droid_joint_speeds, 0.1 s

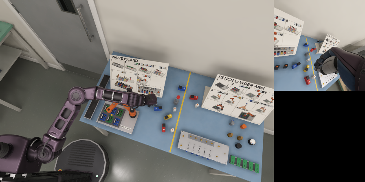R joints 113 19 92 77 -89 -53 -45, 392 -642 1137, -2 -6 -100, 50 -86 4, 0, tips 12 34 104, 19 41 105, 6 41 105, -9 35 51, -18 34 47. Torso joints 700. Base. Camera 41 -626 2076, 40 7 -91, 9 -100 -3

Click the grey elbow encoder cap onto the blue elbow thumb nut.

[0.00, 0.04, 0.01, -0.04, 0.00, 0.00, 0.00, 1.00, 0.000, 0.000, 0.000, 0.000, 0.000, 0.000, 0.000, 0.000, 0.000, 0.000, 0.000, 0.000, 0.000, 0.000, 0.000, 0.000, 0.025, 0.184, -0.06]
